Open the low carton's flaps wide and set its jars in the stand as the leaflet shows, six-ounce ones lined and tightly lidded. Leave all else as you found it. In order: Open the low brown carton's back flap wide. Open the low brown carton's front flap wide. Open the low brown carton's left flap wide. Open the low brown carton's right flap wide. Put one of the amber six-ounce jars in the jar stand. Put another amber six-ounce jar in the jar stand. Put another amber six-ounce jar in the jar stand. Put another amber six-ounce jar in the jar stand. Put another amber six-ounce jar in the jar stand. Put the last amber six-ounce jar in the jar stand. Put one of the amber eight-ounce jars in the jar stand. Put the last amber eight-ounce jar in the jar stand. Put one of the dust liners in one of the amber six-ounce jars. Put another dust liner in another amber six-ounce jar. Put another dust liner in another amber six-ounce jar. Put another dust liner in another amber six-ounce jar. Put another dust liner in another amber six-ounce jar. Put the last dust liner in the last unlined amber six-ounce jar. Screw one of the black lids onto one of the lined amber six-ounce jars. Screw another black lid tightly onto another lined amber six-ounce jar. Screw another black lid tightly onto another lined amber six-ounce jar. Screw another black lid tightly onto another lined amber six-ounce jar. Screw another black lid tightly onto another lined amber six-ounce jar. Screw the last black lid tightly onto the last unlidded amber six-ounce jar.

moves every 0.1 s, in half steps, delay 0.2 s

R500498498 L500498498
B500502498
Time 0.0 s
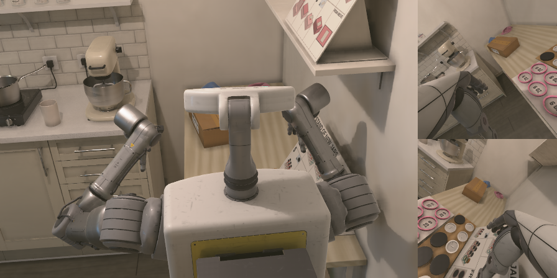C530 R564694581500600500492500600104t509490633i525612635m507613635r489613631e595712511 L435699571500600500509500400104t509510633i525388635m506387635r489387631e395704492

B499506493
B498513486
B497520478
B496527470
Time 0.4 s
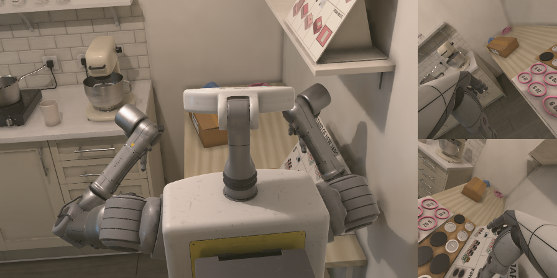C530 R566694580500600500494500600104t509490633i525612635m507613635r489613631e595712509 L437699572500600500507500400104t509510633i525388635m506387635r489387631e394704494

B495533463
B495539456
B494545450
B494551444
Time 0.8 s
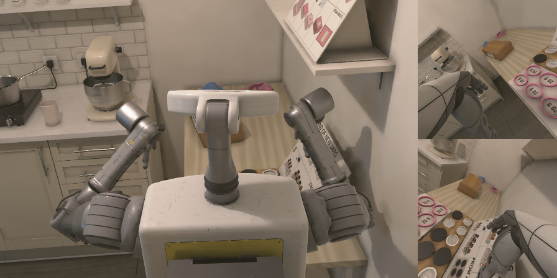C530 R569694570500600500504500600104t509490633i525612635m507613635r489613631e591712497 L440699576500600500496500400104t509510633i525388635m506387635r489387631e390704502

B494556438
B494560434
B493564429
R498498498 B493567425
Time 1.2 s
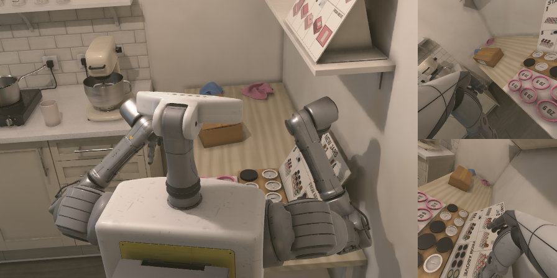C530 R572694554500600500521500598104t509490633i525612635m507613635r489613631e581712479 L446699582500600500479500402104t509510633i525388635m506387635r489387631e384704518

B493570421
B493574419
B492575417
B492576416
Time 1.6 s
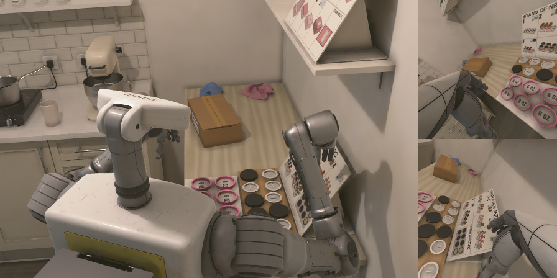C530 R573694533500600500542500591104t509490633i525612635m507613635r489613631e565712457 L456699588500600500458500409104t509510633i525388635m506387635r489387631e382704540

B493577414
B493577415
B493576416
B493574417
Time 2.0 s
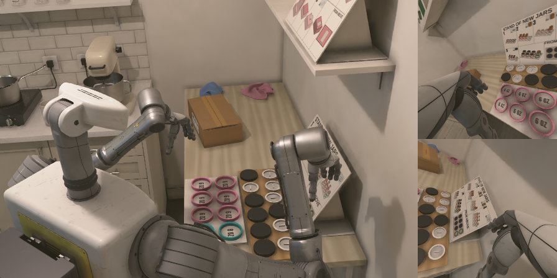C530 R569694512500600500561500580104t509490633i525612635m507613635r489613631e548712442 L466699591500600500440500420104t509510633i525388635m506387635r489387631e383704557

B493573419
B493570423
B493567426
B494562430
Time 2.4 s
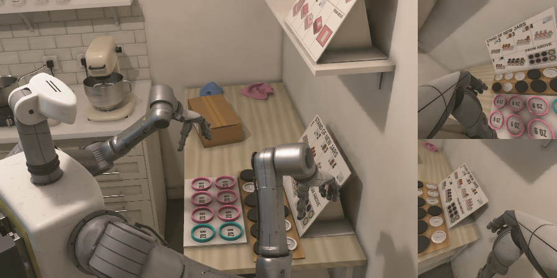C530 R558694490500600500579500561104t509490633i525612635m507613635r489613631e516712426 L480699593500600500421500439104t509510633i525388635m506387635r489387631e391704584

B494559435
L500498496 B494554440
B494549446
B494543452
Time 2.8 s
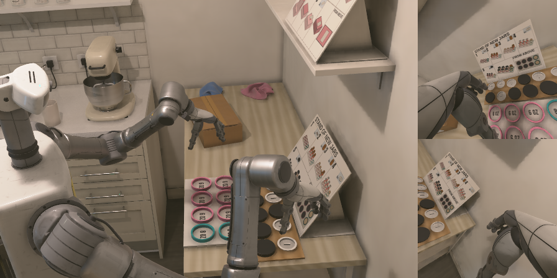C530 R547694476500600500589500545104t509490633i525612635m507613635r489613631e494712421 L490699592500600500411500455104t509510633i525388635m506387635r489387631e401704600

B495537459
B496530466
B497524473
B497518480
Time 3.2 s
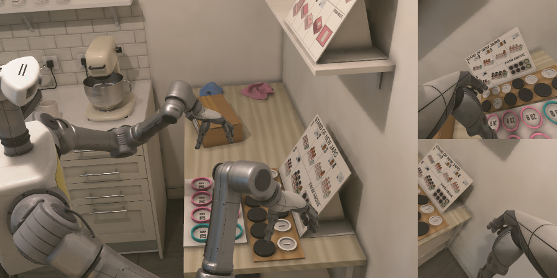C530 R538694468500600500594500534104t509490633i525612635m507613635r489613631e479712420 L495699590500600500406500466104t509510633i525388635m506387635r489387631e409704609

B498511487
hold
hold
hold
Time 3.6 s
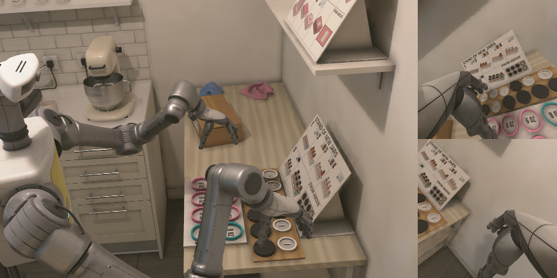C530 R535694465500600500596500530104t509490633i525612635m507613635r489613631e474712420 L497699589500600500405500470104t509510633i525388635m506387635r489387631e412704611

hold
hold
hold
B500502499
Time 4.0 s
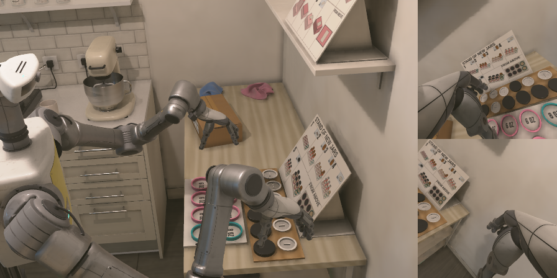C530 R536694465500600500596500530104t509490633i525612635m507613635r489613631e474712420 L498699589500600500405500470104t509510633i525388635m506387635r489387631e412704611

B502509497
B504518493
B506527490
B507535487
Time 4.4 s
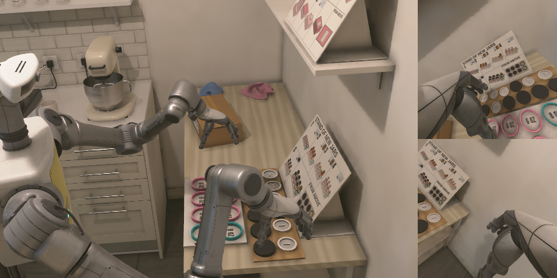C530 R535694465500600500596500529104t509490633i525612635m507613635r489613631e474712421 L498698589500600500404500471104t509510633i525388635m506387635r489387631e412704612

B509543484
B511550481
B512556478
B513561476
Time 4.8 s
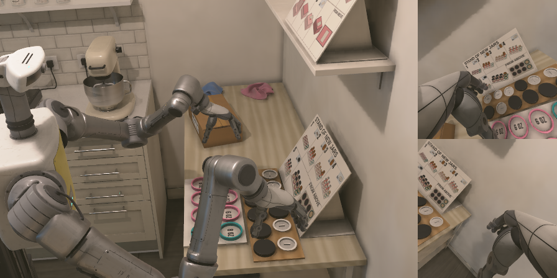C530 R533694476500600500597500525104t509490633i525612635m507613635r489613631e469712435 L501699602500600500403500475104t509510633i525388635m506387635r489387631e417704629

B515566475
B516570474
B516571473
B516571473
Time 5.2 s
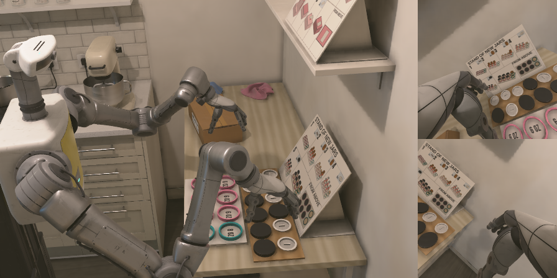C530 R530694491500600500598500517104t509490633i525612635m507613635r489613631e463712455 L508699619500600500402500482104t509510633i525388635m506387635r489387631e425704652

B516571473
B516571473
B515568474
B514563476
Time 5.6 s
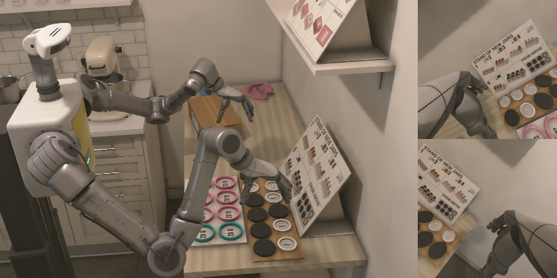C530 R528694509500600500600500510104t509490633i525612635m507613635r489613631e459712477 L516699637500600500400500490104t509510633i525388635m506387635r489387631e436704677

B512558478
B511552480
B510545483
B508538486
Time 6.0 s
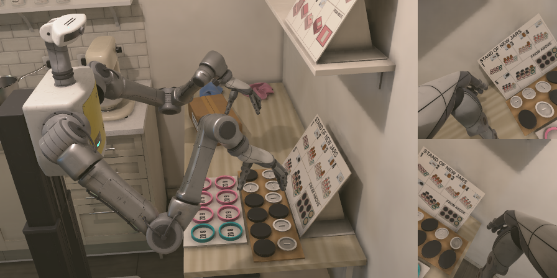C530 R528694523500600500600500503104t509490633i525612635m507613635r489613631e456712496 L524699653500600500400500497104t509510633i525388635m506387635r489387631e447704696

B506530489
B505521492
B503512495
hold
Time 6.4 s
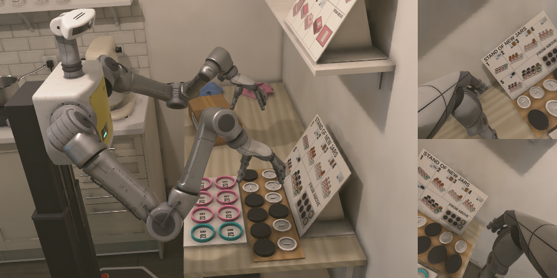C530 R528694531500600500600500500104t509490633i525612635m507613635r489613631e455712505 L529699660500600500400500500104t509510633i525388635m506387635r489387631e453704707

hold
hold
hold
hold
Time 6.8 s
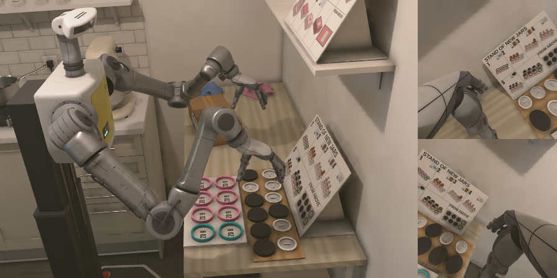C530 R528694531500600500600500499104t509490633i525612635m507613635r489613631e455712506 L529699660500600500400500500104t509510633i525388635m506387635r489387631e454704707

hold
hold
R502496498496496496500
R508496498492492490500
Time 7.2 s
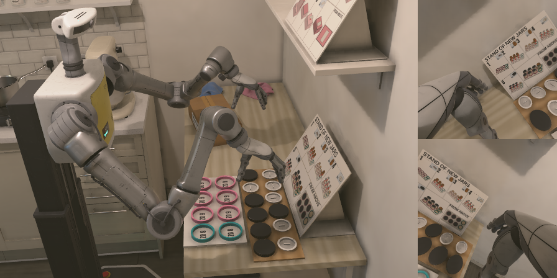C530 R528694531500600500600500499104t509490633i525612635m507613635r489613631e455712506 L529699660500600500400500500104t509510633i525388635m506387635r489387631e454704707

R516494497487488486500e493494476
R522494499483482483500e491490466
R526492499479478479500e486488460
R528494499473472475500e482488455
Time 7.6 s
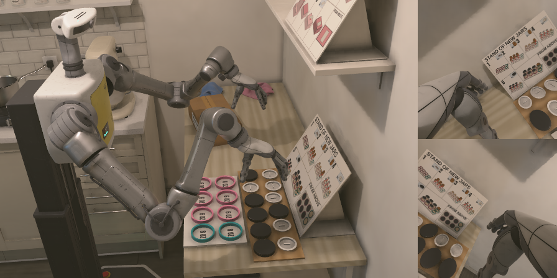C530 R531693530507600493600494506104t509490633i525612635m507613635r489613631e455712504 L529699660500600500400500500104t509510633i525388635m506387635r489387631e454704707

R532494501469466471500e478484449
R532496505465462469500e474482443
R530500511459456468500e470476437
R525508515455450466500e463474433
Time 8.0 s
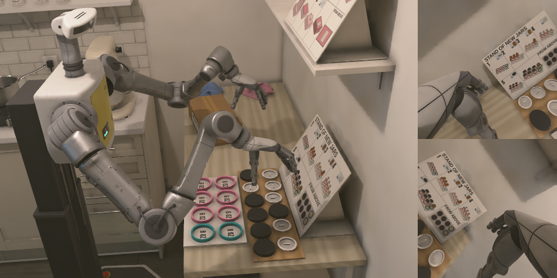C530 R540692530531592475592478534104t509490633i525612635m507613635r489613631e450707491 L529699660500600500400500500104t509510633i525388635m506387635r489387631e454704707

R517516517453446466500e457468430
R509520518447442466500e455462428
R500508508432436461500e451452424
R494474492410432447500
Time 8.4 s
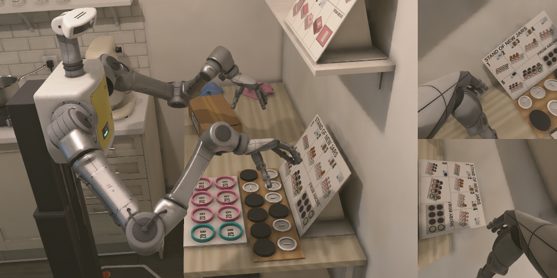C530 R545694533562569463566478572104t509490633i525612635m507613635r489613631e443700477 L529699660500600500400500500104t509510633i525388635m506387635r489387631e454704707

R492422488391432430500
R492370506375432413500
R485342533364432401500
R464350555356432397500
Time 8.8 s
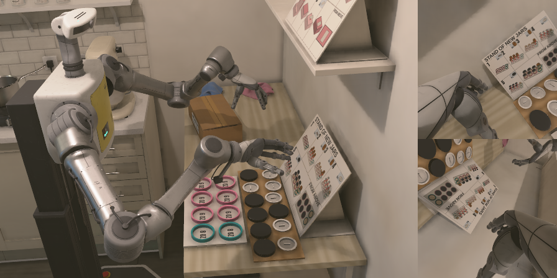C530 R546677533596504474525523594104t509490633i525612635m507613635r489613631e434685462 L529699660500600500400500500104t509510633i525388635m506387635r489387631e454704707

R436388564352432398500
R412440559350430404500
R397492540349430412500
R394526506349434418500e445380480
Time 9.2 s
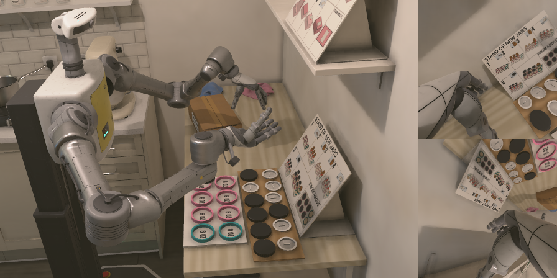C530 R534652548569448550531584545104t509490633i525612635m506613635r489613631e428659453 L529699660500600500400500500104t509510633i525388635m506387635r489387631e454704707

R403544466349440420500e431384483
R411550425355446427500e420388491
R420554391362450437500e410402495
R425552365370454451500e408424501
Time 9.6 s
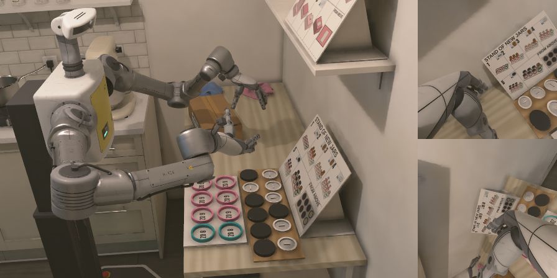C530 R512663544520508598573565479104t509490633i525612635m506613635r489613631e413635449 L529699660500600500400500500104t509510633i525388635m506387635r489387631e454704707

R430548347381458466500e408440505
R432540336391466478500
R432530338403470488500
R432524348414476495500e422482509
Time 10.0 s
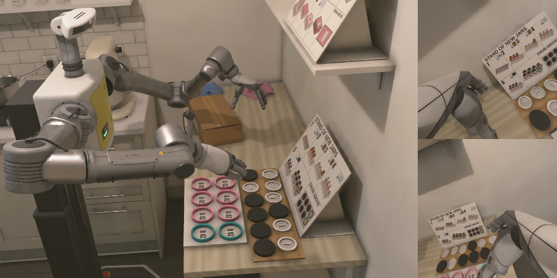C530 R497676513508577564594516469104t509490633i525612635m506613635r489613631e392621449 L529699660500600500400500500104t509510633i525388635m506387635r489387631e454704707

R437516364428482501500e434492508
R444510384440486504500e446496508
R450506406452490508500e458500506
R459502429464492507500e470502505
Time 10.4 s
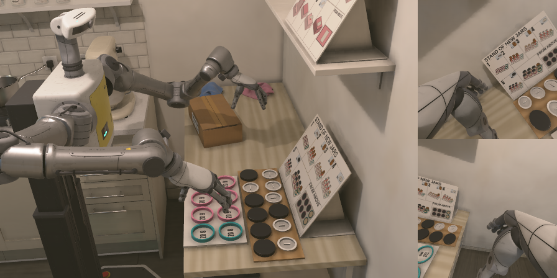C530 R485681482504598518598500478104t509490633i525612635m506613635r489613631e376618451 L529699660500600500400500500104t509510633i525388635m506387635r489387631e454704707

R472500455476494505500e482504503
R485498479
R494496494
R498498500498500500500
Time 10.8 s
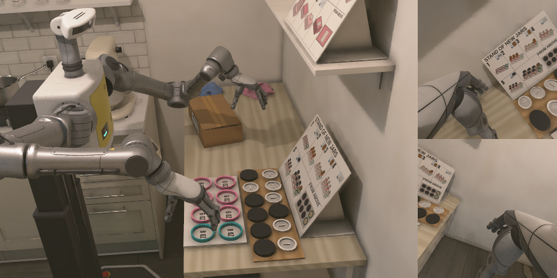C530 R479682470500600501598500482104t509490633i525612635m506613635r489613631e370618452 L529699660500600500400500500104t509510633i525388635m506387635r489387631e454704707

hold
hold
R496496504
L502498502502502498500
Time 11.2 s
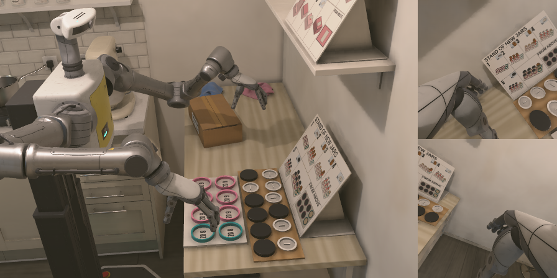C530 R479682470500600500598500482104t509490633i525612635m506613635r489613631e370618452 L529699660500600500400500500104t509510633i525388635m506387635r489387631e454704707

L510496504504504494500
L520494507506508488500
L528492509509510482500
R498498502 L539488513513514477500e495486520
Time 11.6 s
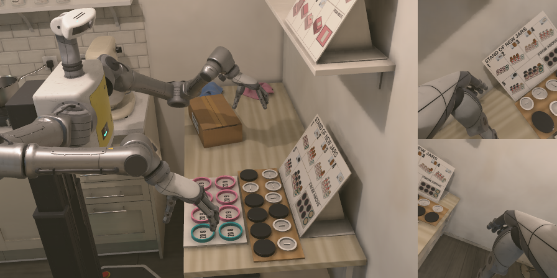C530 R479682470500600500598500482104t509490633i525612635m506613635r489613631e370618452 L531698660502600502400502502104t509510633i525388635m506387635r489387631e454703708

L547484514517518471500e495480524
L553482516523522467500e493480526
L557478518529526463500e491480528
L559474520536532459500e489476532
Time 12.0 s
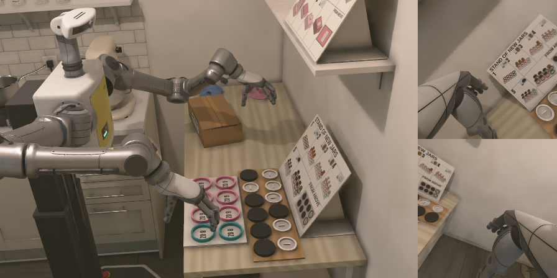C530 R479682470500600500598500482104t509490633i525612635m506613635r489613631e370618452 L542695663523596514404520517104t509510633i525388635m506387635r489387631e453699713

L559470520544536454500e485474537
L557466520550538452500e483472537
L553464516558542450500e483470537
L542464510568548449500e482464541
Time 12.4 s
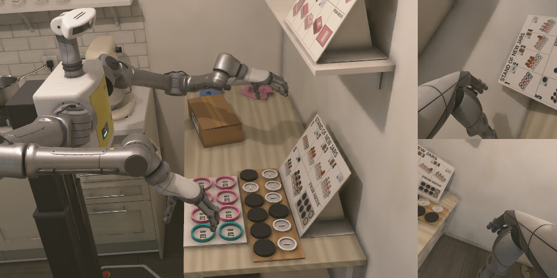C530 R479682470500600500598500482104t509490633i525612635m506613635r489613631e370618452 L555690667551581529417536544104t509510633i525388635m506387635r489387631e452695718

L532464507578552449500e478462543
L518462505588554447500e474454547
L500458506602556442500
L480452511622560437500
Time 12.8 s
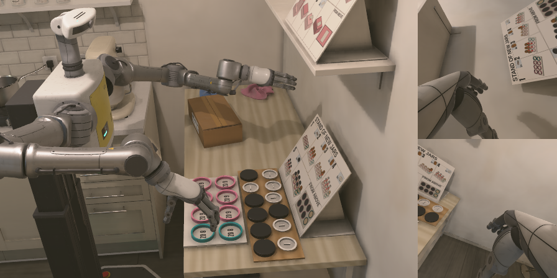C530 R479682470500600500598500482104t509490633i525612635m506613635r489613631e370618452 L565680669584539538451525583104t509510633i525388635m506387635r489387631e448688726

L457442518643560429500
L433442523659558424500
L415454527667556424500
L405476534667556428500
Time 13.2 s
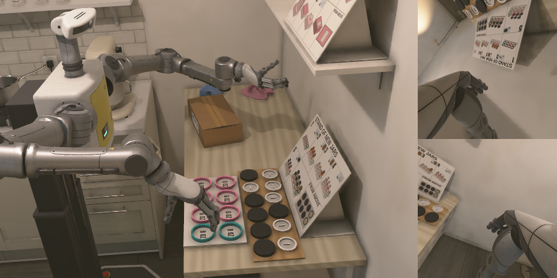C530 R479682470500600500598500482104t509490633i525612635m506613635r489613631e370618452 L558666669594467494485442580104t509510633i525388635m506387635r489387631e436668741

L402504548666556438500e421396539
L402530568660556450500e417394531
L403548594655554462500
L404560620649552476500
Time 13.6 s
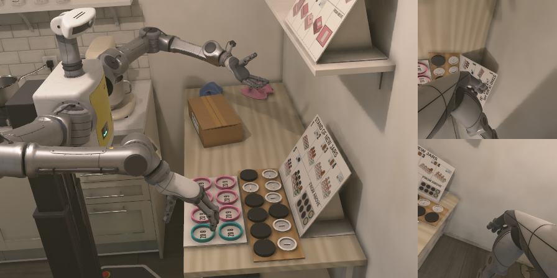C530 R479682470500600500598500482104t509490633i525612635m506613635r489613631e371618452 L537666676562483423462408490104t509510633i525388635m506387635r489387631e419646750

L405556644640550489500
L406544660628544503500
L406532666617538514500
L408516666605532518500
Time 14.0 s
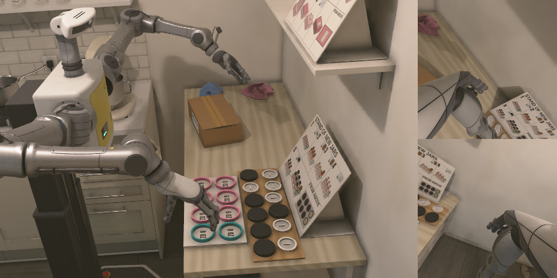C530 R479682470500600500598500482104t509490633i525612635m506613635r489613631e371618452 L519679699538550422441448438104t509510633i525388635m506387635r489387631e406632751

L412502653589524523500
L417488637575518525500
L426482617563514526500
L439480590549510522500e470482491
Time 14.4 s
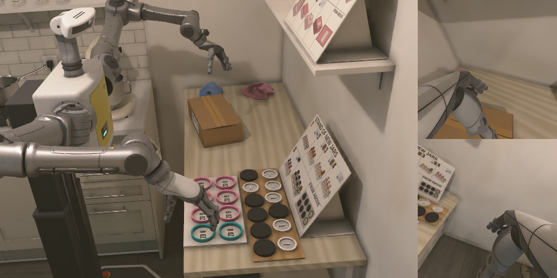C530 R479682470500600500598500482104t509490633i525612635m506613635r489613631e371618452 L500684733516593468432487428104t509510633i525388635m506387635r489387631e391619749

L454482566535506517500e480492495
L471486539520502511500
L485494517510500506500
L494498504
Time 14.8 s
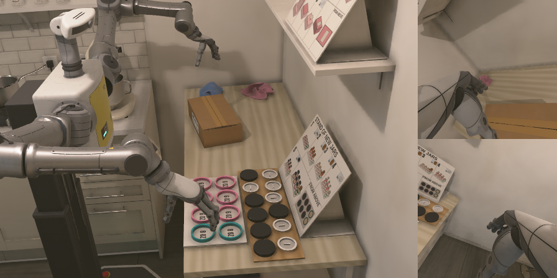C530 R479682470500600500598500482104t509490633i525612635m506613635r489613631e371618452 L488681752501600497428499431104t509510633i525388635m506387635r489387631e384613746

hold
hold
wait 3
L496496498
hold
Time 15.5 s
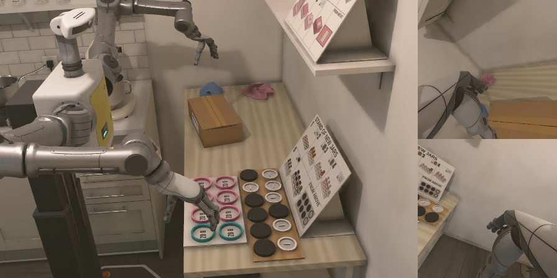C530 R479682470500600500598500482104t509490633i525612635m506613635r489613631e371618452 L487681753500600500428500431104t509510633i525388635m506387635r489387631e383613746

hold
hold
R498500500 L498502500
R498510500e504514498 L498510500e502512502
R498526500e502528498 L498526500e500528500
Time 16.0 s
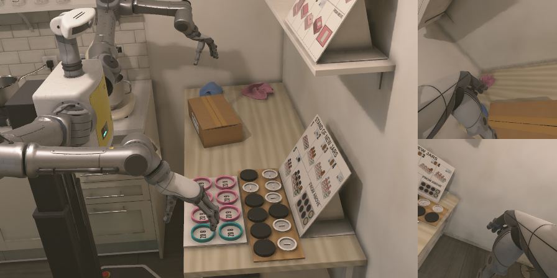C530 R479682470500600500598500482104t509490633i525612635m506613635r489613631e371618452 L487681753500600500428500431104t509510633i525388635m506387635r489387631e383613746

R498540500e502542500 L498540500e500542500
R498552498e504546500 L496550500e502548500
R498554500e504546500 L496552500e502548502
R496550500e504544500 L498550500e502548502
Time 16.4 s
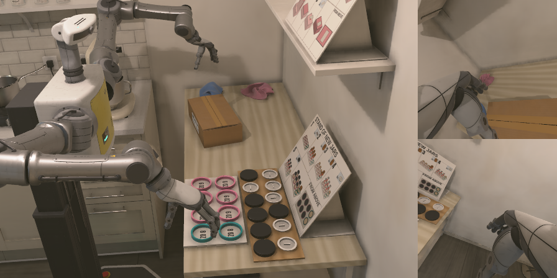C530 R479690470500600500598500482104t509490633i525612635m506613635r489613631e371626452 L487689753500600500428500431104t509510633i525388635m506387635r489387631e383620746

R496542500e502544500 L498544500e502546502
R498540498e502544500 L498542500e502544500
R498544498e504546500 L496542500e500546500
R498544500e502548500 L496544500e500548502
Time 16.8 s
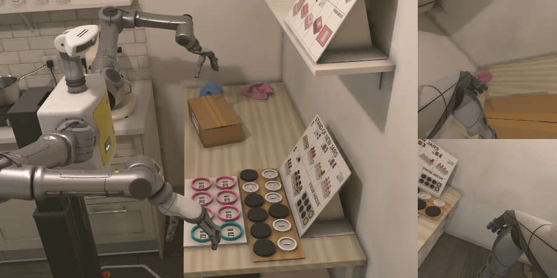C530 R479699470500600500598500482104t509490633i525612635m506613635r489613631e371632452 L487697753500600500428500431104t509510633i525388635m506387635r489387631e384627746

R498542500e502546498 L498540500e500548502
R498532500e500544500 L498532500e500542500
R498516500e500530500 L498514500e500528500
hold
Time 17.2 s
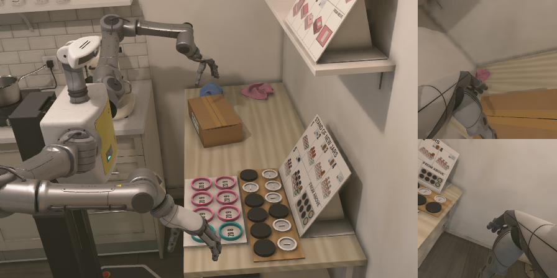C530 R479709470500600500598500482104t509490633i525612635m506613635r489613631e371644452 L487707753500600500428500431104t509510633i525388635m506387635r489387631e383639746

hold
hold
R498500500
hold
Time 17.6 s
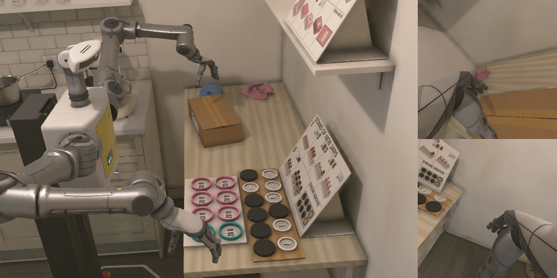C530 R479709470500600500598500482104t509490633i525612635m506613635r489613631e371646452 L487708753500600500428500430104t509510633i525388635m506387635r489387631e383640746

Li499500500m500503500
Li497500500m499521497r499514501
Li494500500m499551481r499542493
Li493500500m500558455r500564464
Lm501538452r501549446
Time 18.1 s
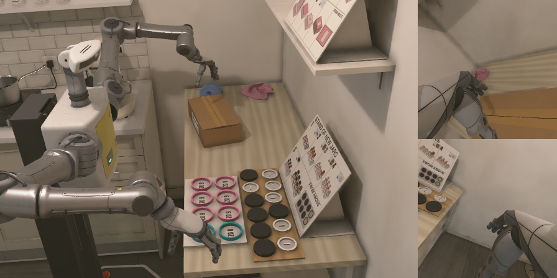C530 R479709470500600500598500482104t509490633i525612635m506613635r489613631e371646452 L487708753500600500428500431099t509510633i523388635m506403634r488397632e383640746

Lm501513468r502523455
Lm501501489
Lm500500496r501501493
L498500500t500497500i499501500r500500495
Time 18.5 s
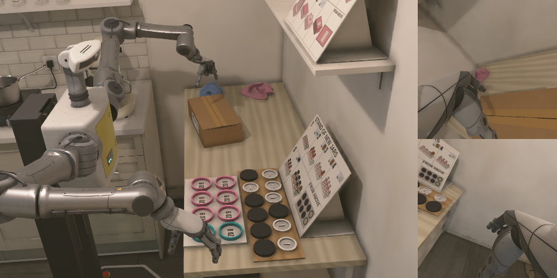C530 R479709470500600500598500482104t509490633i525612635m506613635r489613631e371646452 L487708753500600500428500430073t509510633i517389635m507453582r489457576e383640746

L504514502504500500500t501494501i500504501
L510534506508500500500t502492500i500507500
L520564511516500501500t502491500i500507499
L529592515524500503500t502490500i500507499
